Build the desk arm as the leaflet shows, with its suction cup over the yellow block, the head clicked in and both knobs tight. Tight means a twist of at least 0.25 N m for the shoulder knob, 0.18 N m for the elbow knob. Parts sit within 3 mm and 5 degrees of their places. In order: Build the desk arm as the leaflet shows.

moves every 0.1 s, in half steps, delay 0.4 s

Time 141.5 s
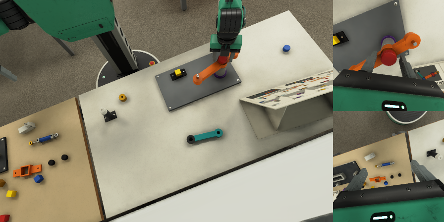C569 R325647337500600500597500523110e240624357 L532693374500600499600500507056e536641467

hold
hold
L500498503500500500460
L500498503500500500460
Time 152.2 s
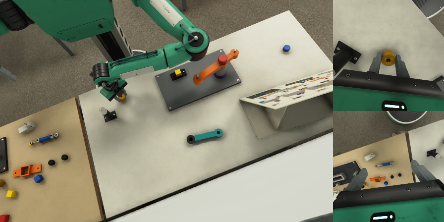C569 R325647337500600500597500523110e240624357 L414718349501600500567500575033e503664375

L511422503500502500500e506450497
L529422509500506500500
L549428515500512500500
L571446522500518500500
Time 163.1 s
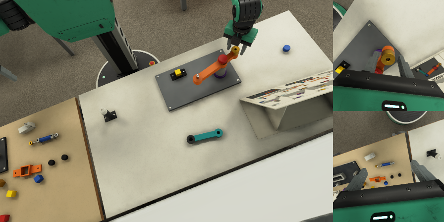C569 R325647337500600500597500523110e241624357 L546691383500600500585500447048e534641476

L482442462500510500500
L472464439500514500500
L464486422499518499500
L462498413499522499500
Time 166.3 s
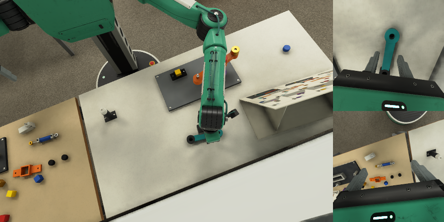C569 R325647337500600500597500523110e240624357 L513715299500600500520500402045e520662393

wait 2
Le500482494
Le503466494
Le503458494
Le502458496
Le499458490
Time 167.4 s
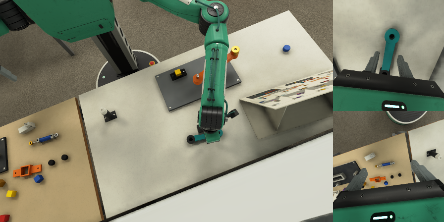C569 R325647337500600500597500523110e240624357 L513715300500600500520500402045e521651393

hold
L500498503e495488494
hold
hold
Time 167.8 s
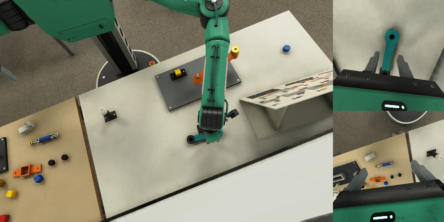C569 R325647337500600500597500523110e240624357 L513715300500600500520500402045e521642391

hold
L500504503
L499510501
L500518500
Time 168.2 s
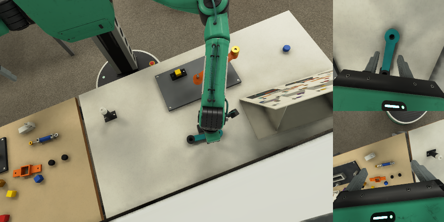C569 R325647337500600500597500523110e240624357 L513715300500600500520500402045e520640391

L500522500
L500524503
L500522503
L501518501
L501510501
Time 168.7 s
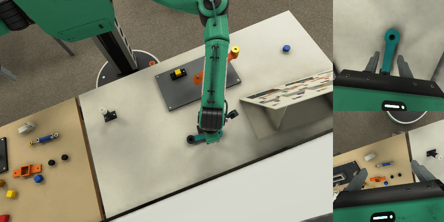C569 R325647337500600500597500523110e240624357 L513718299500600500520500402045e520642390

L500504503
hold
hold
L500498503500500500460
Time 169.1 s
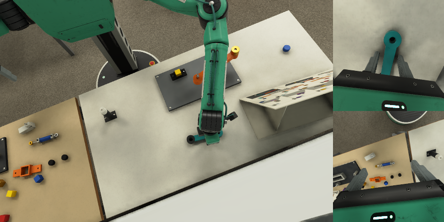C569 R325647337500600500597500523110e240624357 L513723299500600500520500402045e520644390

L500498503500500500460
L499498501500500500465
hold
hold
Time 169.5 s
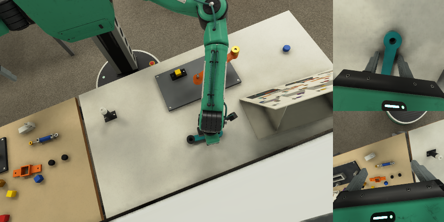C569 R325647337500600500597500523110e240624357 L513723300500600500520500402045e520644390

L501498501
hold
hold
hold
L497492503
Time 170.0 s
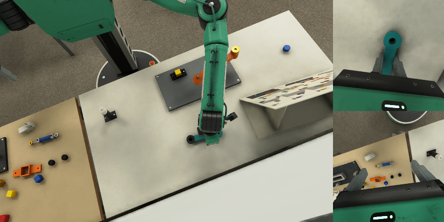C569 R325647337500600500597500523110e240624357 L513723299500600500520500402023e520644390

L498486504
L498474504
L501462504
L501446504e500472500
L500436506
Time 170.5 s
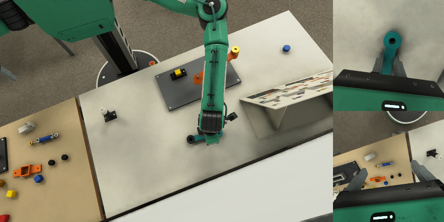C569 R325647337500600500597500523110e240624357 L513722300500600500520500402023e520644390

L497422508500502500500
L497414511500504500500
L495408512500512500500
L493410517500520500500e502460511
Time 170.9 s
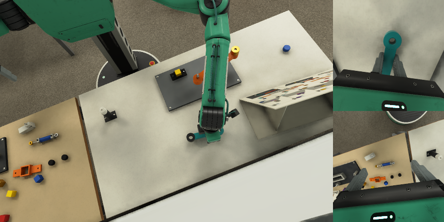C569 R325647337500600500597500523110e240624357 L513712300500600500520500402023e521638392

L490412528500528500500
L488418543500532500500
L484436566500534500500
L480458583500534500500
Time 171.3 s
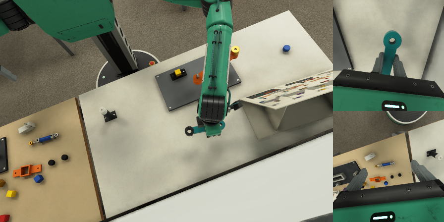C569 R325647337500600500597500523110e240624357 L513694303500600499512499401023e522631396

L478478592501532501500e532500571
L477492594503532500500e528500569
L478500592503534500500
L478502592501534501500
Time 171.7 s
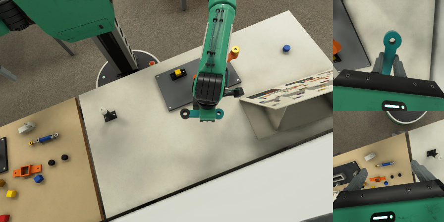C569 R325647337500600500597500523110e240624357 L509681315501600499488499401023e528627407

L478500592501534501500
L477500591500534500500
L476500589500534500500
L477500585501532501500e510514561
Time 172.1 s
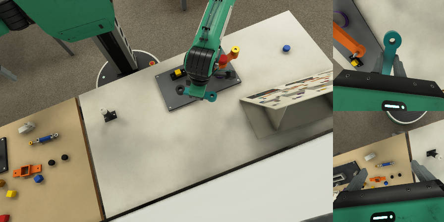C569 R325647337500600500597500523110e240624357 L505680331501600499467500405023e532627419

L479502578503530500500e507510556
L481506566503526500500
L486514547501518501500
L491520529501510501500
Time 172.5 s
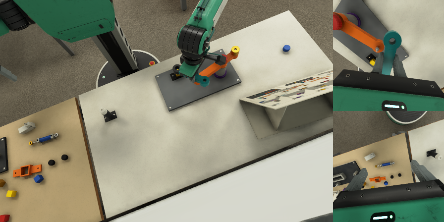C569 R325647337500600500597500523110e240624357 L500680352500600499443499418023e537632438

L494520514
L497514506
L499506501
hold
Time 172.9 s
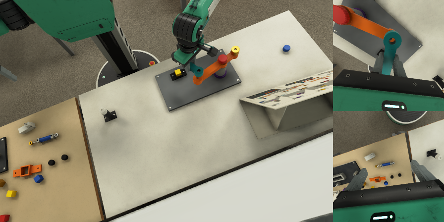C569 R325647337500600500597500523110e240624357 L498683362500600500432500426023e538635446

hold
hold
L497500503
L497502503
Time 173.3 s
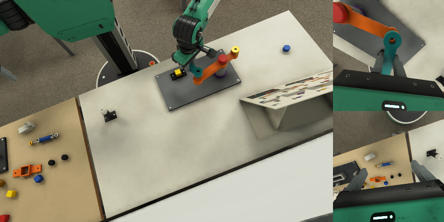C569 R325647337500600500597500523110e240624357 L497685363500600500432500427023e538636446

L497506503
L498508504
L500508503
L500506503
L499506501
L497506503
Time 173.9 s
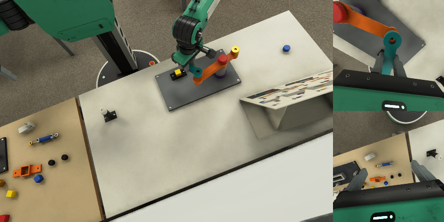C569 R325647337500600500597500523110e240624357 L497687363500600500432500427023e538636447

L497504503
L499502501
hold
hold
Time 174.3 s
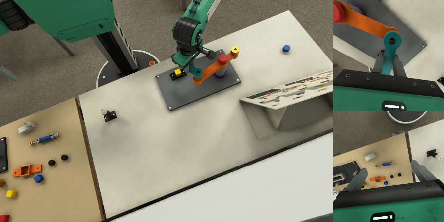C569 R325647337500600500597500523110e240624357 L497688363500600500432500427023e538636447

hold
hold
L499500501
L499502501
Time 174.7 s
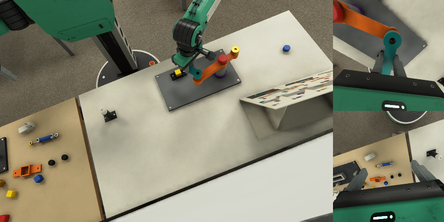C569 R325647337500600500597500523110e240624357 L497689363500600500432500427023e538637447

L499502501
L500502503
L500504503
L499504501
L497504503500500500500
L497504503
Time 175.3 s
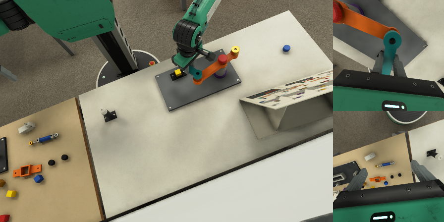C569 R325647337500600500597500523110e240624357 L497690363500600500432500427023e538637447

L500504503
L500506503
L497504503
L497504503
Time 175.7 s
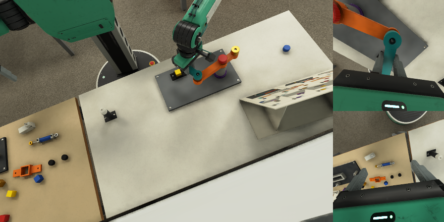C569 R325647337500600500597500523110e240624357 L497691363501600499432500427023e538637447

L497504503
L498504504
L498502504
L498502504
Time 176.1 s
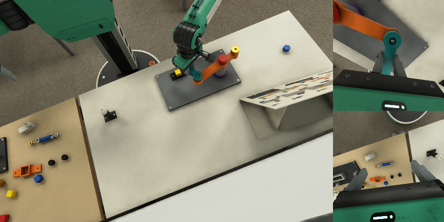C569 R325647337500600500597500523110e240624357 L497693363500600499432500427023e538637447

L500502503
L500502503
L497502503
L499504501
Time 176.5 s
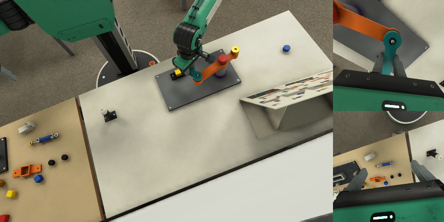C569 R325647337500600500597500523110e240624357 L497694363500600499432500427023e538638447

L499506501
L499498501500500500500
hold
hold
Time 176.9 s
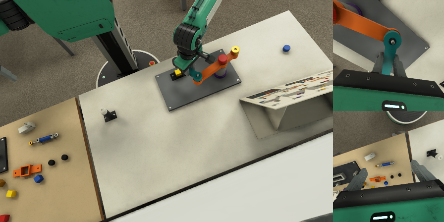C569 R325647337500600500597500523110e240624357 L497694363501600499432500427023e538638447

hold
hold
hold
hold
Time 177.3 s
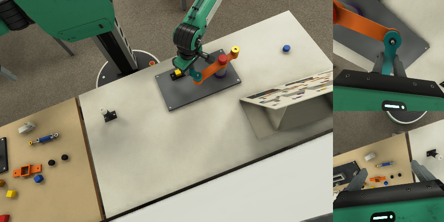C569 R325647337500600500597500523110e240624357 L497694363501600499432500427023e538638447

L500500503501500501517
hold
L500500500
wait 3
L500496503
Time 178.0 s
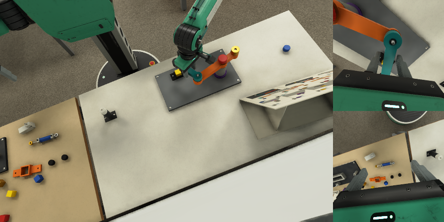C569 R325647337500600500597500523110e240624357 L497694363500600500432500427040e538638447

L499492501
L499484501
L499476501
L499466501
L499460501
L500450503499498499500
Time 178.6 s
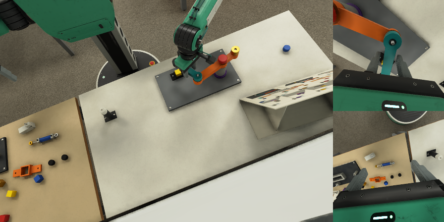C569 R325647337500600500597500523110e240624357 L497694363500600500432500427040e538637446

L505446506500496500500
L526448511500490500500
L549458518500484500503
L568476525500476500500
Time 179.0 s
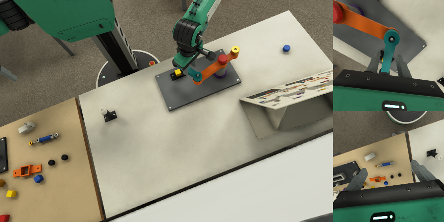C569 R325647337500600500597500523110e240624357 L497687362500600500432500427040e538636446

L578490529500470500500
L582498531500468500500
L583500530500466500500
L586500530500464500500
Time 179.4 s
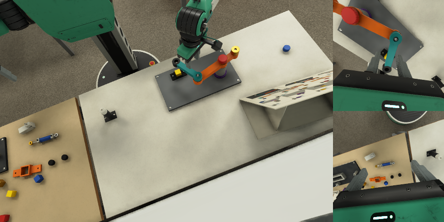C569 R325647337500600500597500523110e240624357 L504677365500600499439500421043e538637452

L586500530500464500500
L583500530500466500500
L582498531501466499500
L585498531500464497500
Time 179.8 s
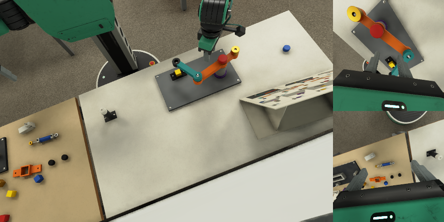C569 R325647337500600500597500523110e240624357 L522677371499600499460499409043e537641462

L583500530499466499503
L585500531500466500500
L583500533500466500500
L583500533501464499500
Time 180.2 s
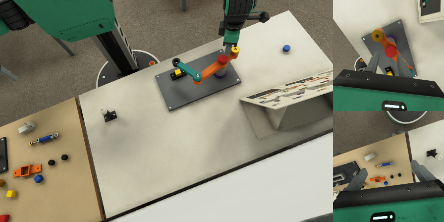C569 R325647337500600500597500523110e240624357 L538677376499600500481499402043e536643467

L585500531500464497500
L583500530499466499500
L583498530500466500500
L585498528500464500500
